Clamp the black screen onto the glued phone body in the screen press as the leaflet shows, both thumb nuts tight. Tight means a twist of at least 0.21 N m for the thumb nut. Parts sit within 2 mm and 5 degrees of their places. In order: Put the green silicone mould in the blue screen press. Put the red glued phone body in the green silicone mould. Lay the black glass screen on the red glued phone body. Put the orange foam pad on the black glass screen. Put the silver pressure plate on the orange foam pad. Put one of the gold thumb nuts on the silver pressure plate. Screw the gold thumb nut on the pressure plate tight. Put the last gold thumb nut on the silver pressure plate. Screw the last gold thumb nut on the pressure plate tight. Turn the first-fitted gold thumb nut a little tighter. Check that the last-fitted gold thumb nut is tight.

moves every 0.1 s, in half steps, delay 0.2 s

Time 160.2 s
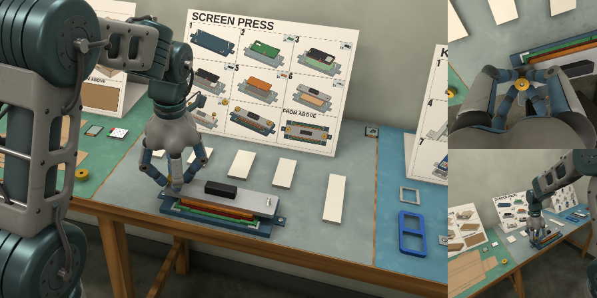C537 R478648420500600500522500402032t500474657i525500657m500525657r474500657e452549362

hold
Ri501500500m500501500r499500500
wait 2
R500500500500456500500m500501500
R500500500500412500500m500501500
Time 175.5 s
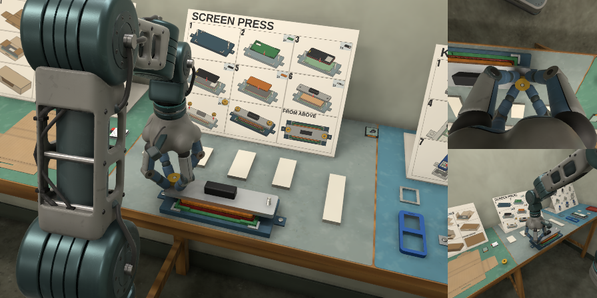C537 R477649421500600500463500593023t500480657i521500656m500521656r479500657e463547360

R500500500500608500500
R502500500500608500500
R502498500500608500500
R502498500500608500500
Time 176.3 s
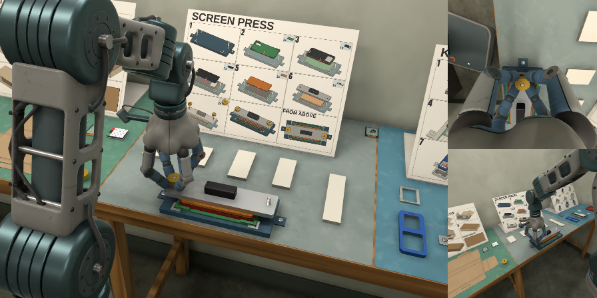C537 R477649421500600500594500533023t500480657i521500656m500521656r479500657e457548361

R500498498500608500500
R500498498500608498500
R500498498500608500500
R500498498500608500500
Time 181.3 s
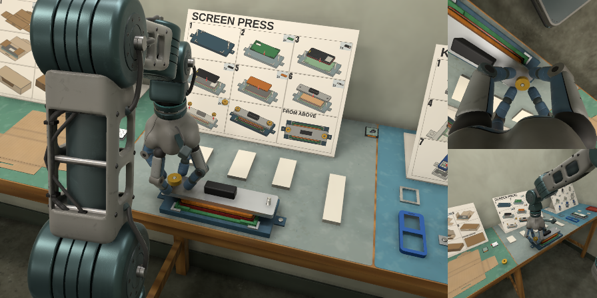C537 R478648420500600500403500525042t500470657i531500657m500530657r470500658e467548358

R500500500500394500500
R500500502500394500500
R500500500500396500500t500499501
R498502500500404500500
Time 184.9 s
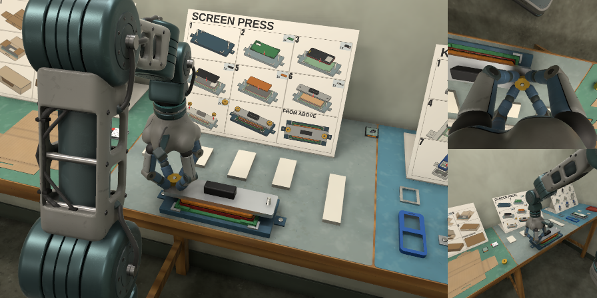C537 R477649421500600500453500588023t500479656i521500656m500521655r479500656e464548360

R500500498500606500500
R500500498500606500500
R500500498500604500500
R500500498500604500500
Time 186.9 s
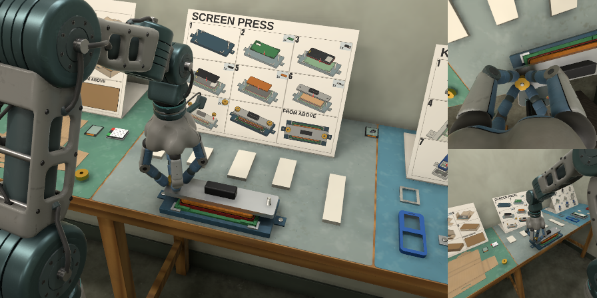C537 R478649421500600500521500402023t500479656i521500656m500521655r479500656e452549362

hold
hold
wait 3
R500498500t500503499i495501498m500496498r506501498
R500496500t500501500i499500500m500499500r501500500
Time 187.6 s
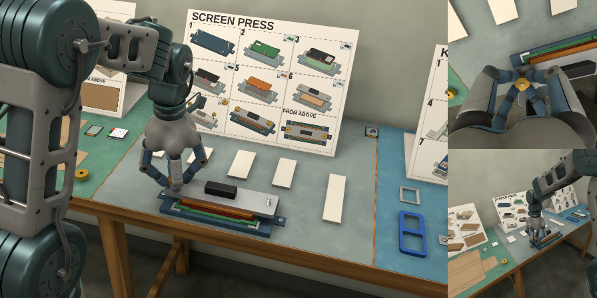C537 R477649421500600500521500402023t500479656i521500656m500521655r479500656e452549362

Rt500498500i502500500m500502500r498500500
Rt500496500i504500500m500504500r496500500
Rt500495500i504500500m500504500r496500500
Rm500503500
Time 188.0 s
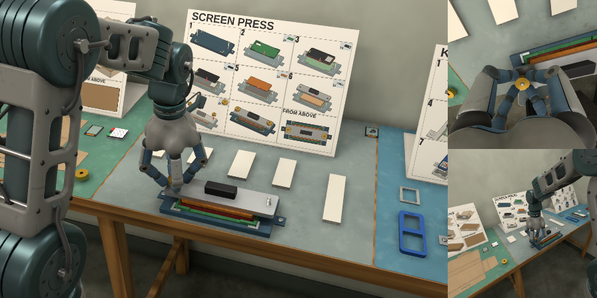C537 R477648420500600500521500402027t500476656i523500656m500523656r477500656e452549362

Rt500497501i504500501m500504501r496500501
Rt500497500i504500500m500504501r496500500
Rt500497501i504500501r496500501
Rm500503501
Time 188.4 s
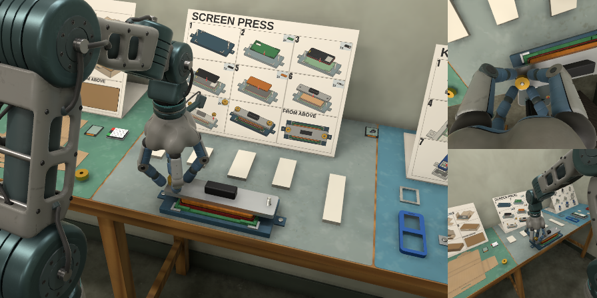C537 R477648421500600500521500402036t500472657i528500657m500527656r473500657e452549362

hold
Rr499500500
hold
hold
R500500500500456500500
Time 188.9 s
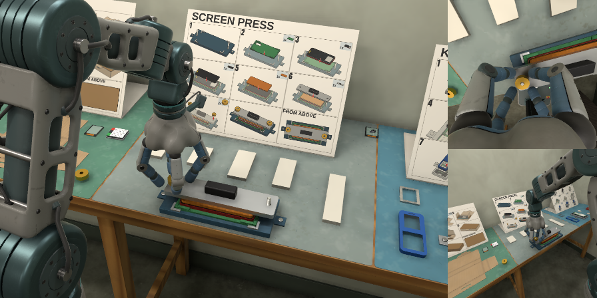C537 R477648421500600500521500402041t500470658i530500657m500530657r470500657e452549362

R500500500500410500500
R502500498500392500500
R502500498500392500500
R500500500500392500500
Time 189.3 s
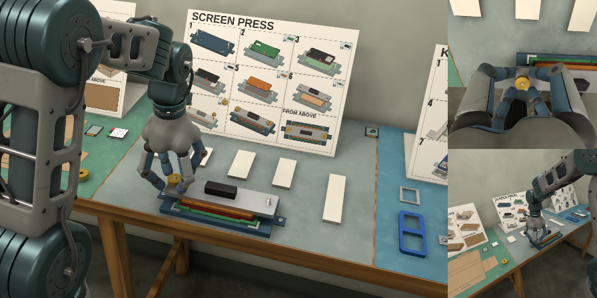C537 R478648420500600500568500426041t500470658i530500657m500530657r470500657e454549362

R500500500500392500500e506500501
R500500500500392500500
R498500500498392500500
R502500500498394500500
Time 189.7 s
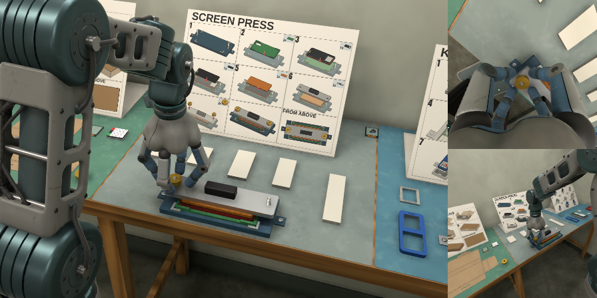C537 R478648420500600501600500498041t500470658i530500657m500530657r470500657e455548361

R502500500500394502500
R500500500500392502500
R500498500500392500500
R500500500500392500500
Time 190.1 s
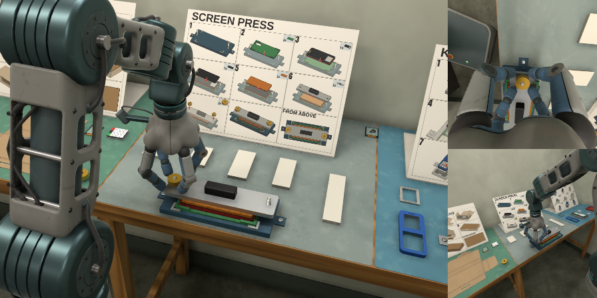C537 R478648420500600500571500570041t500470658i530500657m500530657r470500657e459548361

R500500500500392500500
R500500500500392500500
R500500500500392500500
R500500500500394500500
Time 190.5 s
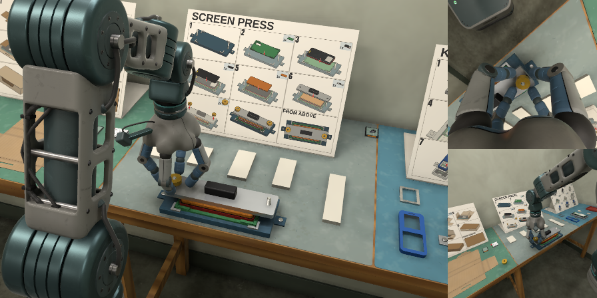C537 R478648421500600500498500600041t500470658i530500657m500530657r470500657e462547360

R500500500500394500500
R500500500500392500500
R500500500500392500500
R500500500500392500500
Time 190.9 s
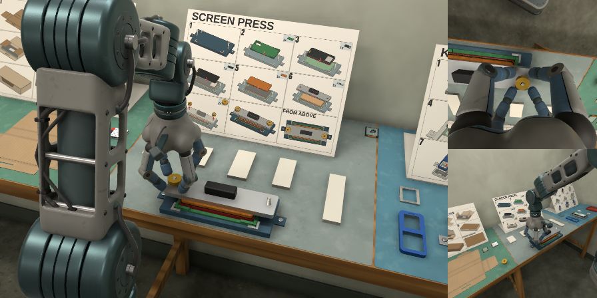C537 R478648421500600500427500568041t500470658i530500657m500530657r470500657e465547359

R500500500500392500500
R500500500500392500500
R502500500500394500500
R500502498500394500500
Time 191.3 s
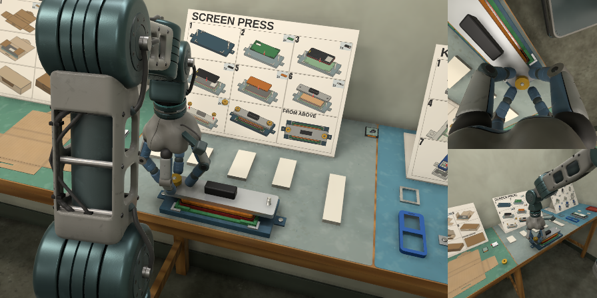C537 R477648421500600500400500494041t500470658i530500657m500530657r470500657e469548358

R500502498500400500500
R500502500500436500500
R500502502500476500500t500499500
hold
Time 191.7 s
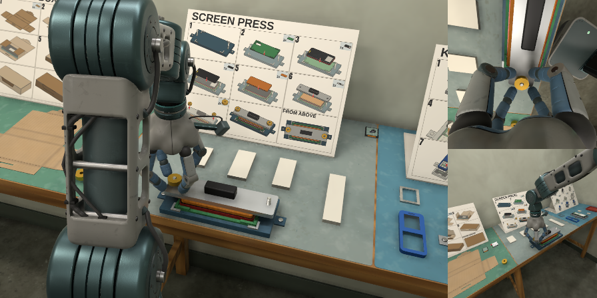C537 R478648420500600500425500434041t500470657i530500657m500530657r470500657e471548358

hold
hold
Rt500510500i490500500m500490500r510500500
Rt500502500i496500499m500497499r504500499
Rt500505498i491500497m500492497r509500497
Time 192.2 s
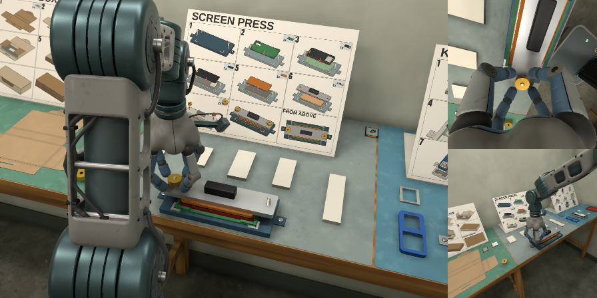C537 R478648421500600500426500432038t500471657i529500658m500529657r471500657e471548358

Rt500508497i487500495m500487495r513500495
Rm500488496
Rt500505499i492500497m500492498r509500497
hold
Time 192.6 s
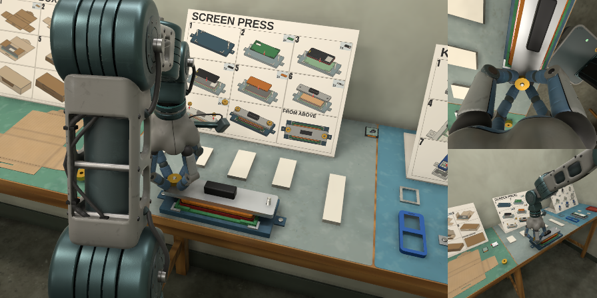C537 R478649421500600500426500432025t500478656i521500656m500522656r478500656e471548358

Ri492500496r509500496
Ri491500496m500491496
R500500500500518500500
R500498500500554500500t500505498r510500496
R500498500500582500500
R500498500500592500500i490500496m500490496e481496504
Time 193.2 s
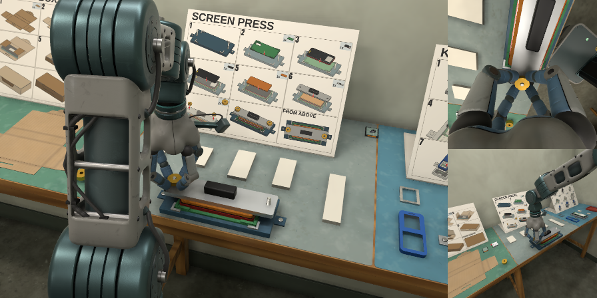C537 R478649420500600500420500440025t500478656i521500656m500522656r478500656e471548358

R500498498500594500500
R500498500500594500500
R502498500500594500500
R502498500500594500500
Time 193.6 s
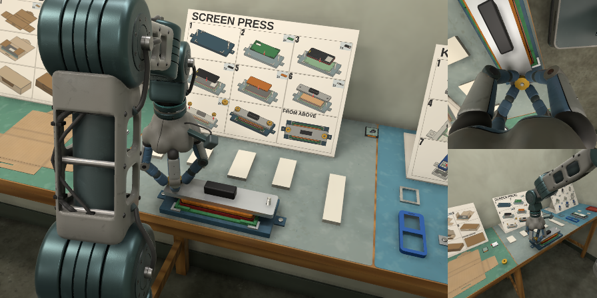C537 R477648420500600500400500504025t500478656i521500656m500521656r478500657e467548359

R500498500500594500500
R500500500500594500500
R500500500500576500500
R502498500500538500500
